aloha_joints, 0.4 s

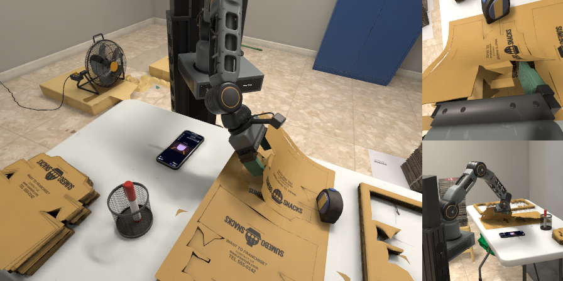R joints 19 43 97 69 42 62, 606 -61 87, 48 49 -73, 71 -71 -2, 94. Torso joints 430. Camera 946 -367 514, -68 31 -66, 35 93 7
[0.324, 0.746, 1.700, 1.201, 0.727, 1.084, 1.00, 0.430]

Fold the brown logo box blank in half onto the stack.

[0.299, 0.740, 1.668, 1.105, 0.707, 1.201, 1.00, 0.430]
